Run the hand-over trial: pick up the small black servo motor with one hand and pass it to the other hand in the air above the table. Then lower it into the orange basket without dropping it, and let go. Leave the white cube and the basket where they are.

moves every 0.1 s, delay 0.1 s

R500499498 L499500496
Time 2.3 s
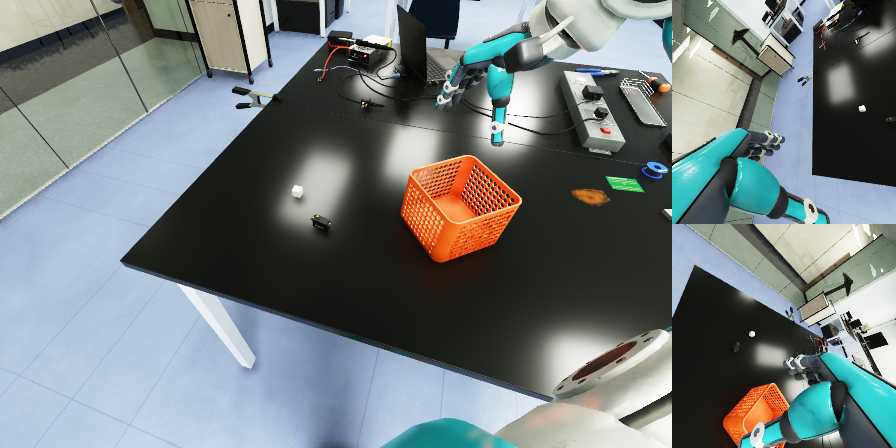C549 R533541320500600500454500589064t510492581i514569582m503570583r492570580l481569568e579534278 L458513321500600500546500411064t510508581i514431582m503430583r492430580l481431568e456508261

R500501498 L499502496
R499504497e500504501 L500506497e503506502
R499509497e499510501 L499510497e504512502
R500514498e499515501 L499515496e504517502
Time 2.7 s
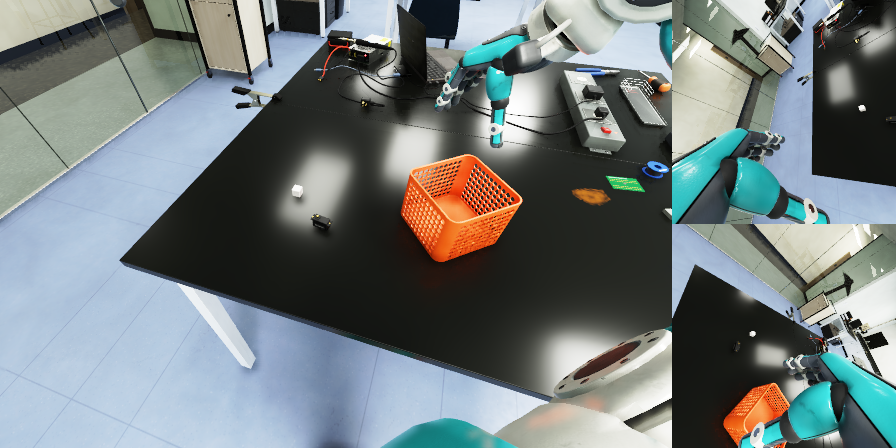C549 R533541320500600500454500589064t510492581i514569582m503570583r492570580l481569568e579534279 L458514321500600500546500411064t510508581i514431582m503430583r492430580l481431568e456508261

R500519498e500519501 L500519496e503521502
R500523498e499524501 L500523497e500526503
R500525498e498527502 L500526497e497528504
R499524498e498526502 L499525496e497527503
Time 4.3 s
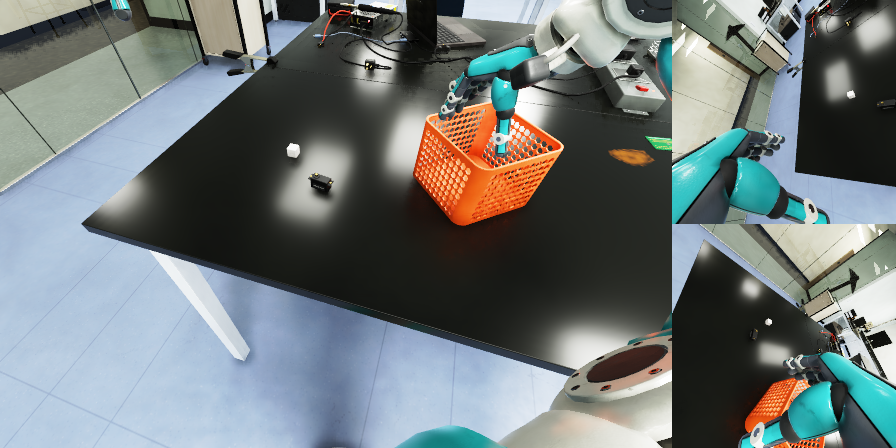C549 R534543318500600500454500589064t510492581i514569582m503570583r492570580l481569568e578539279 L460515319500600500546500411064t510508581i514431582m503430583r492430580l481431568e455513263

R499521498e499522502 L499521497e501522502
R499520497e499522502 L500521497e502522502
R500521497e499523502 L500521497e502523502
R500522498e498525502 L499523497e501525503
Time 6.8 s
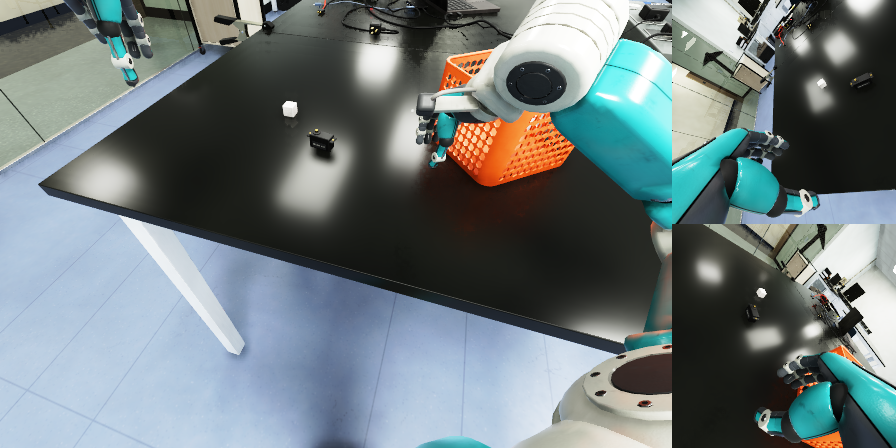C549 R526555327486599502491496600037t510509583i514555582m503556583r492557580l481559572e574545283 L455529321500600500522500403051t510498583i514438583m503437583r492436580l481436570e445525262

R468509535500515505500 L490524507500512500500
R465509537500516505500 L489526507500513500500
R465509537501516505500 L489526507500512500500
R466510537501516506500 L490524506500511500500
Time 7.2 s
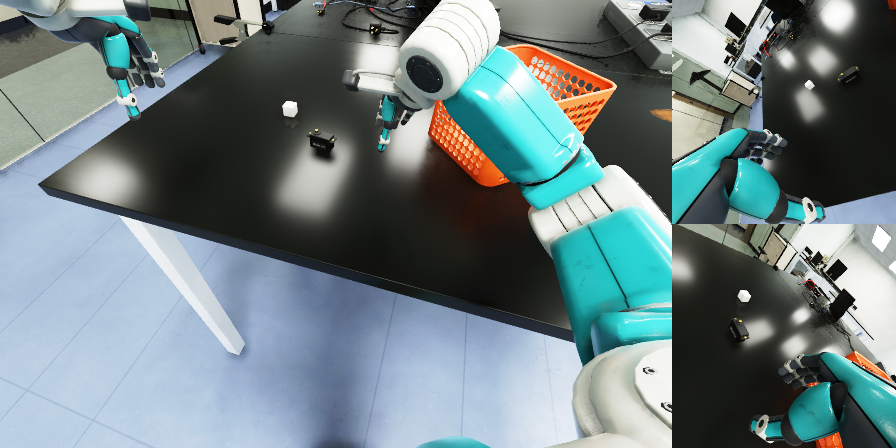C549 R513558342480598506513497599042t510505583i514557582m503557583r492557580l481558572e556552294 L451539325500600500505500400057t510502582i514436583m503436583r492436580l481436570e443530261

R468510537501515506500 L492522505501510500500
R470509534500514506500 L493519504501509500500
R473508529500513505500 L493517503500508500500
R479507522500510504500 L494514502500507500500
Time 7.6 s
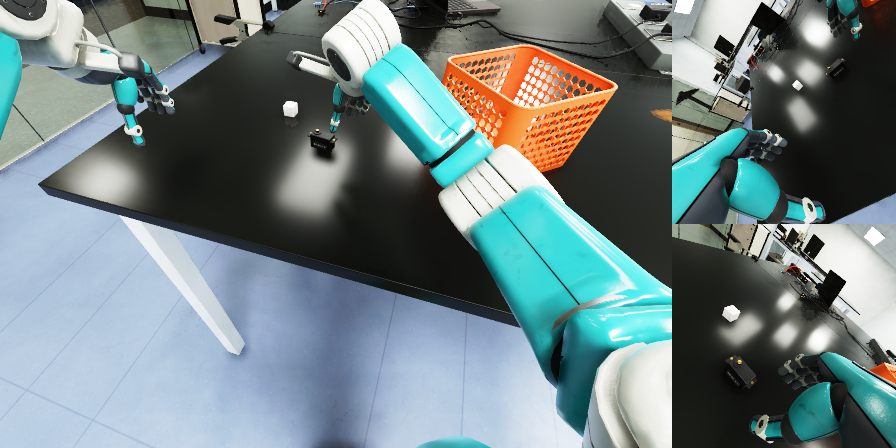C549 R500562358474596512535498594042t510505583i514557582m503557583r492557580l481558572e536550299 L447548328500600500490500400057t510502582i514436583m503436583r492436580l481436570e443534261

R485505515500507503500 L496510500500505499500
R492503508500504501500 L499506498500503500500
R496501502501502501500 L500503497500502500500
hold
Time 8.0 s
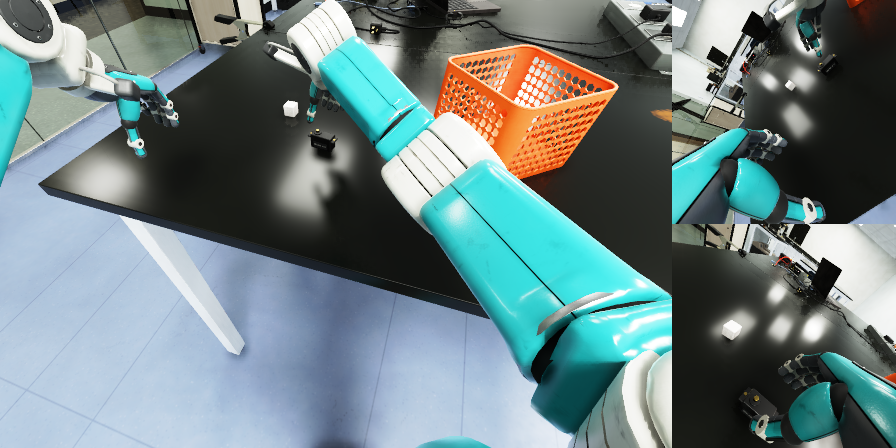C549 R493564367472595514545500589042t510505583i514557582m503557583r492557580l481558572e523543300 L445553330500600500482500402057t510502582i514436583m503436583r492436580l481436570e445534262

R501501496500501500500
R501500496
hold
hold
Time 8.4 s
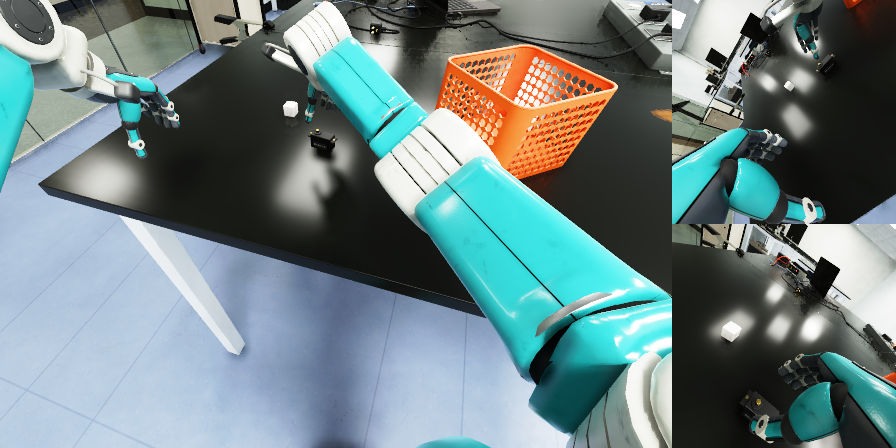C549 R492565367471595515546500589042t510505583i514557582m503557583r492557580l481558572e522543300 L445553331500600500482500402057t510502582i514436583m503436583r492436580l481436570e445534262

hold
hold
R501509496
R501519495
R502523495
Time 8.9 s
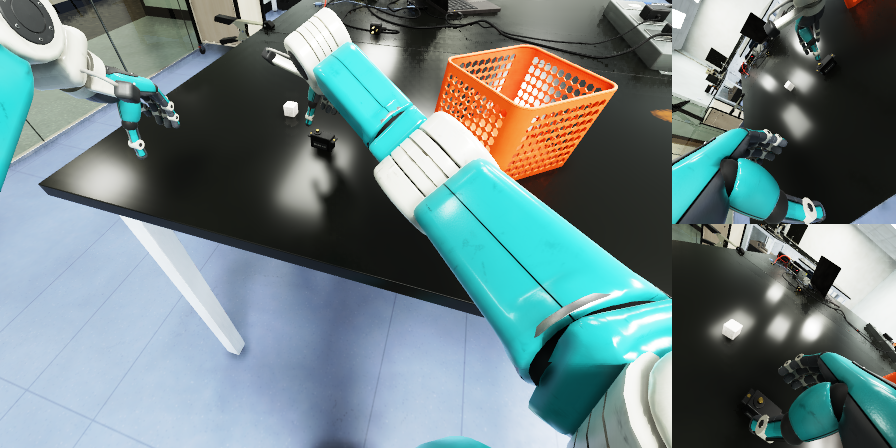C549 R492567367471595515546500589042t510505583i514557582m503557583r492557580l481558572e522543300 L445553331500600500482500402057t510502582i514436583m503436583r492436580l481436570e445534262

R502523495
R502521496500500501500
R501516495
R499509492
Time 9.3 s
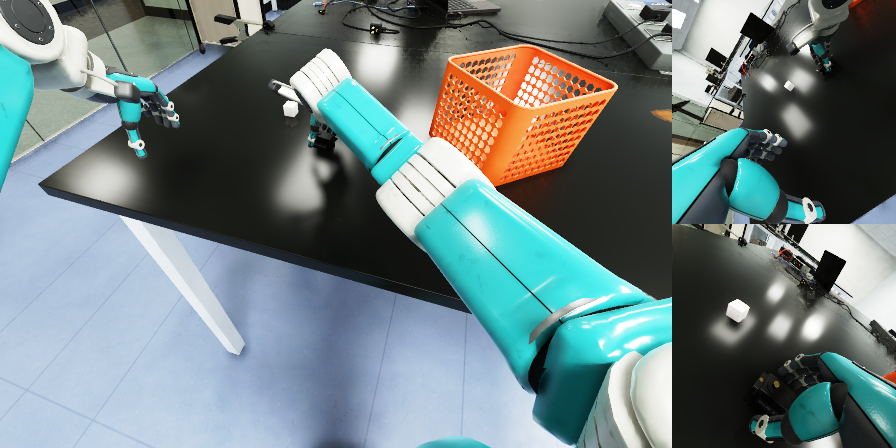C549 R492577367471594515546500589042t510505583i514557582m503557583r492557580l481558572e523549299 L445553330500600500482500402057t510502582i514436583m503436583r492436580l481436570e445534262

R497502487500499500500
R495499483500498500500
R495499480500497500500
R495499477500494500500
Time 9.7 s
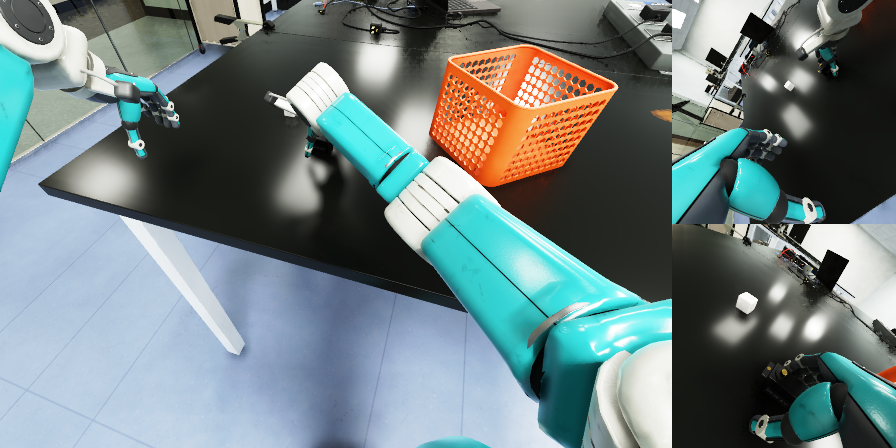C549 R491579362470594514545500589042t510505583i514557582m503557583r492557580l481558572e525553298 L445553330500600500482500402057t510502582i514436583m503436583r492436580l481436570e445534262

R495499474500491500500
R496499472500489500500
R497499472500487500500
R498499471500487500500
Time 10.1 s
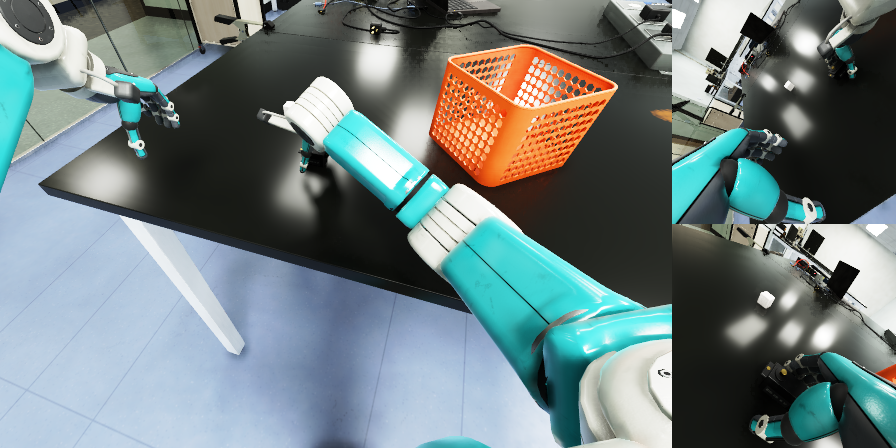C549 R489579352469594510532500595042t510505583i514557582m503557583r492557580l481558572e532559296 L445553331500600500482500402057t510502582i514436583m503436583r492436580l481436570e445534262

R499499471500489500500
R499499471500492500500
R499500471500495500500
R500500472500497500500
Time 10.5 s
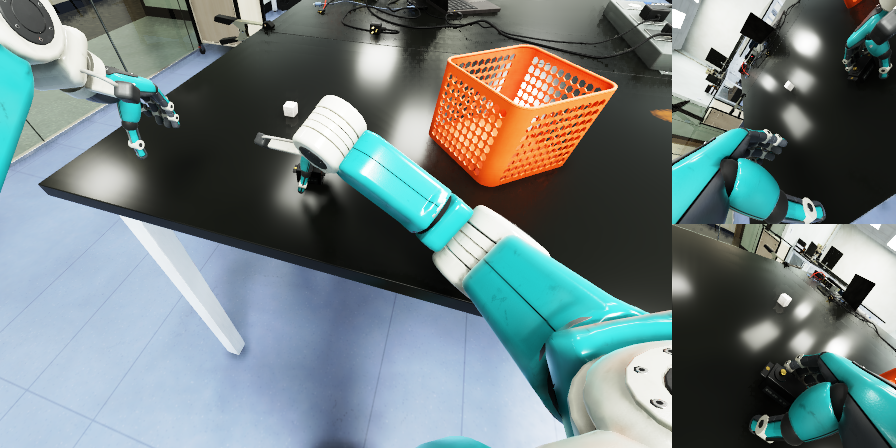C549 R488578340467594506518500598042t510505583i514557583m503557583r492557580l481558572e539564293 L445553331500600500482500402057t510502582i514436583m503436583r492436580l481436570e445534262

R500499473e507504497
R499499475e504502498
R499499477
R500499481
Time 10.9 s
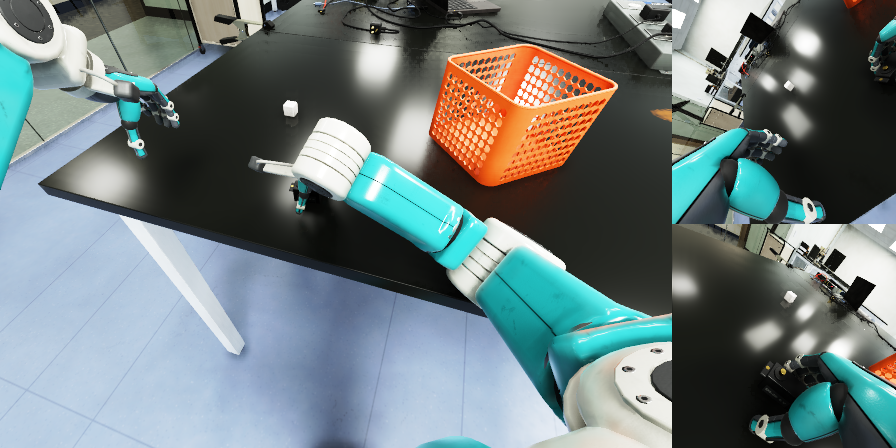C549 R488578329467594506516500599042t510505583i514557582m503557583r492557580l481558572e543566291 L445553331500600500482500402057t510502582i514436583m503436583r492436580l481436570e445533262

R500499486
R500499491
R499500495
hold
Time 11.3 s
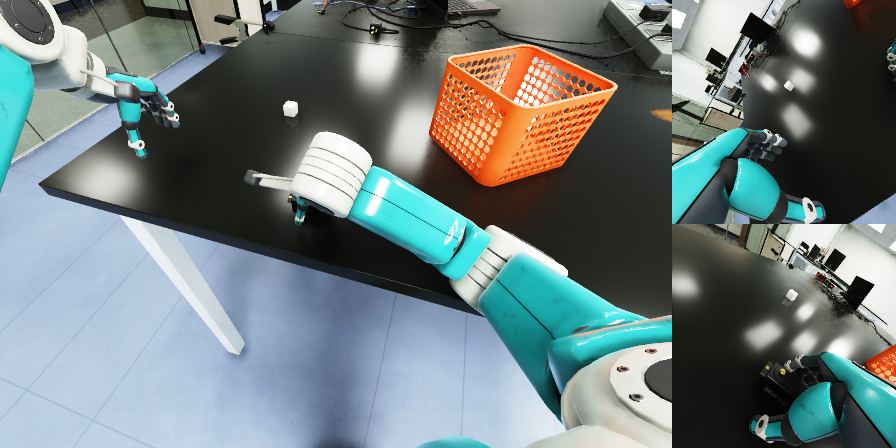C549 R488578325467594506516500599042t510505583i514557582m503557583r492557580l481558572e543567290 L445553331500600500482500402057t510502582i514436583m503436583r492436580l481436570e445533262

R500499498
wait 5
R500499497
hold
hold
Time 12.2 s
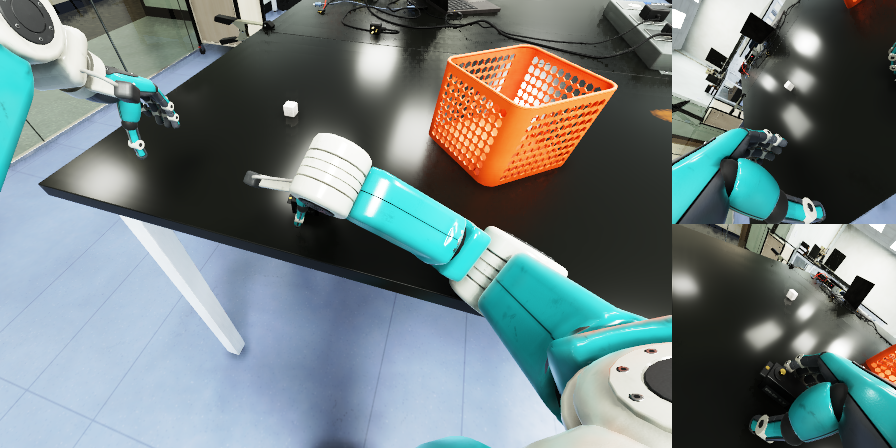C549 R488578324467594505516500599042t510505583i514557582m503557583r492557580l481558572e543568289 L445553331500600500482500402057t510502582i514436583m503436583r492436580l481436570e445533262

hold
R500490501t500496500i500504501m500504500r500504500l500504499
R500480504 L502500496
R501471503i500503500 L509502496
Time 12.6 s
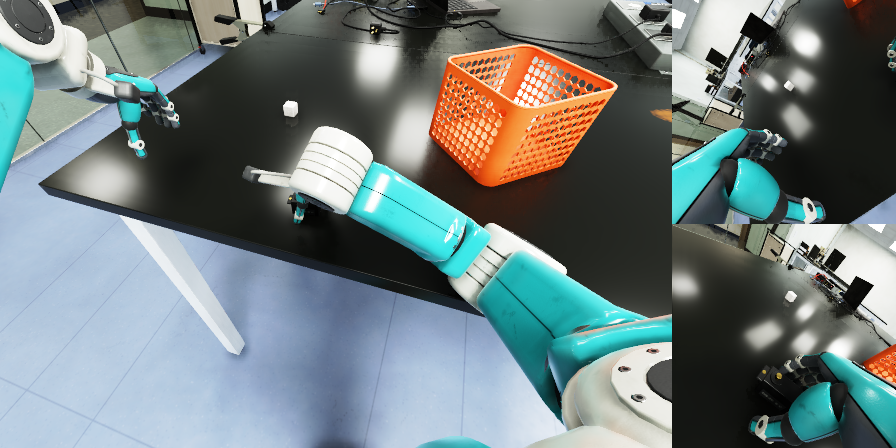C549 R488576325467594506516500599046t510503583i514559583m503559583r492559580l481560572e543567290 L445553331500600500482500402057t510502582i514436583m503436583r492436580l481436570e445533262

R502466501500499501500 L517504495501499500500
R506463502500496505500 L523505494501498500500
R511464505500492509500 L527506494500498500500
R515469508500490512500 L532507495500498500500
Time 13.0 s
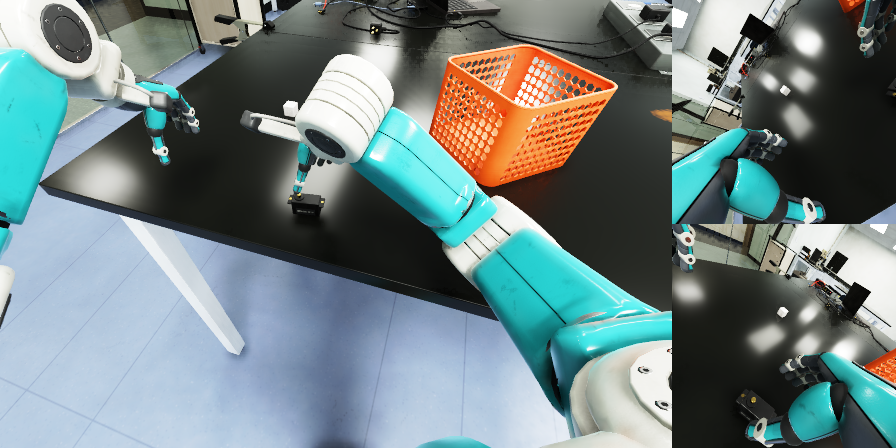C549 R490561327463593504512501599050t510501583i514560583m503561583r492561580l481561571e541562294 L453555330500600500483500401057t510502582i514436583m503436583r492436580l481436570e445538262

R516473509499489513500 L535509495500498500500
R516475509499489513500 L536509494500498500500e509505503
R515476509500489513500 L536508494500498500500e508499503
R515477508500489513500 L534508494500498499500e509496504
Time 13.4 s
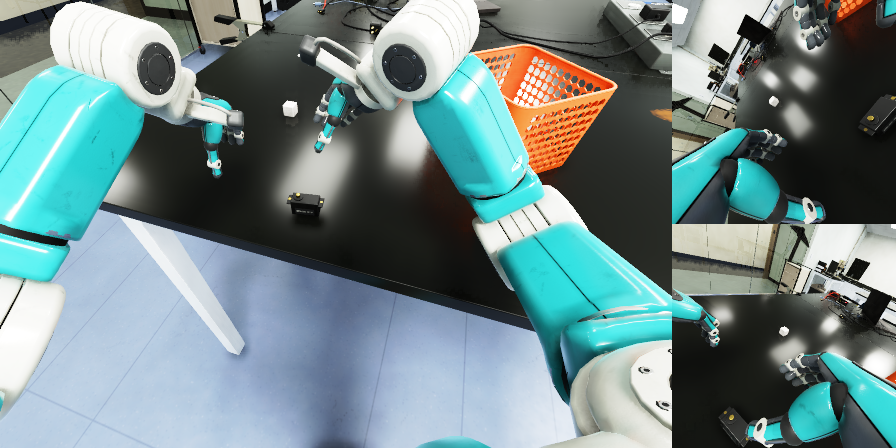C549 R496550331446584495496503600050t510501583i514561583m503561583r492561580l481561571e547558294 L467559329499600500486500401057t510502582i514436583m503436583r492436580l481436570e448542263

R514478508500489512500 L532508495500498499500e511496504
R513480507500490511500 L529507495500498500500e511494504
R511483506500492510500 L526506496500498500500e512494504
R508486504500494508500 L520505496e510494503
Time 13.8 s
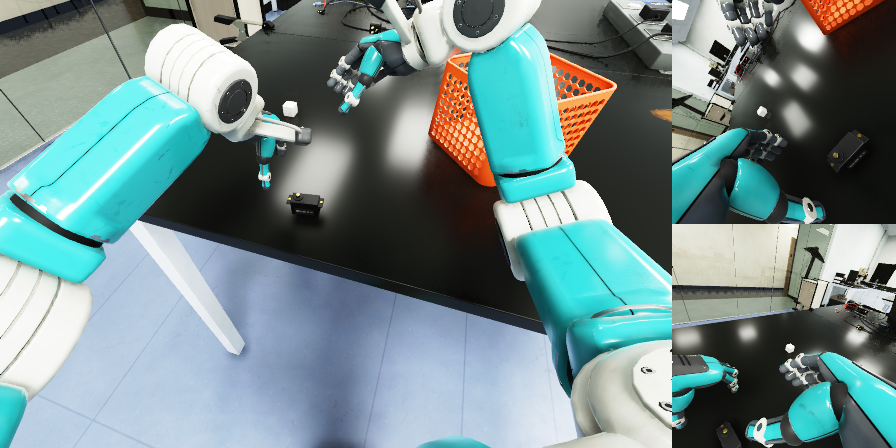C549 R502541335434573485480501598050t510501583i514561583m503561583r492561580l481561571e550556294 L481563328500600500489500401057t510502582i514436583m503436583r492436580l481436570e451540264

R505490502500496505500 L515503496500499500500e509493503
R503494500500497503500 L509501497e507494502
R501497499 L504500497e504497501
R500498499 L501500497e503499501
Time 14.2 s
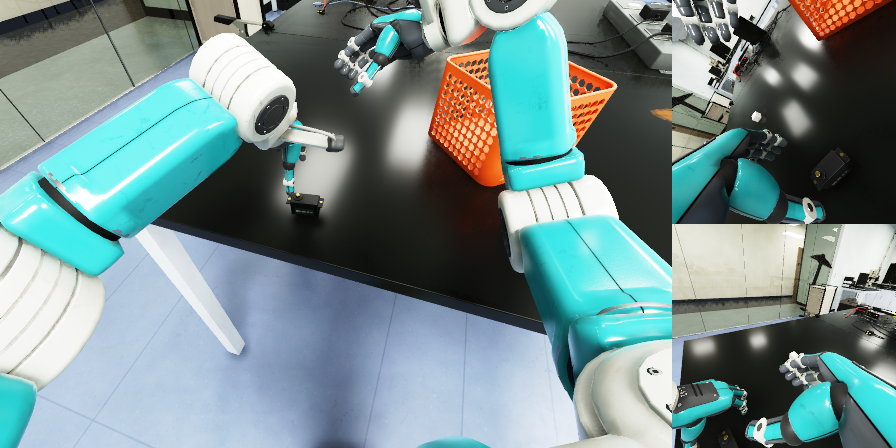C549 R504537336429568481474500597050t510501583i514561583m503561583r492561580l481561571e551554295 L487564327500600500491500400057t510502582i514436583m503436583r492436580l481436570e454538265

hold
hold
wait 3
L499499496
hold
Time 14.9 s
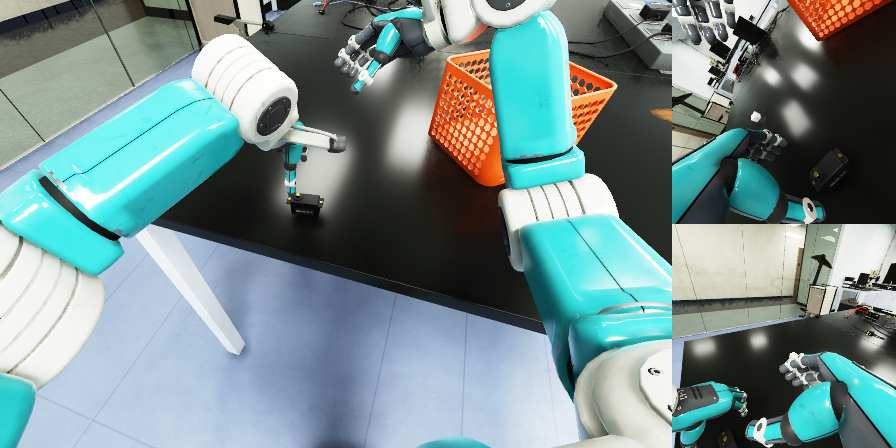C549 R504537336430568481474500597050t510501583i514561583m503561583r492561580l481561571e551554295 L487564327500600500491500400057t510502582i514436583m503436583r492436580l481436570e454537265

L499499496
hold
hold
L500509498501501500500t500497500i500503500m500502500r500502500l500503501e500501500
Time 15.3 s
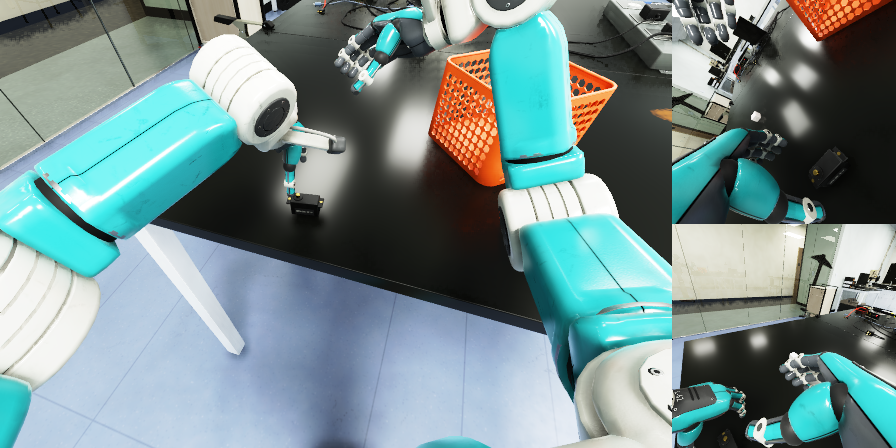C549 R504537336430568481474500597050t510501583i514561583m503561583r492561580l481561571e551554295 L487564327500600500491500400057t510502582i514436583m503436583r492436580l481436570e453537265

L499520498501502500500t500495500i500505500m500505500r500505500l500511502e498504499
L498524498500503499500t500495500i500505500r500505500e499508499
L499524498500503499500t500495500i500505500m500505500r500505500l500508501e501507500
L499520498500502500500t500495500i500505500m500505500r500505500l500506500
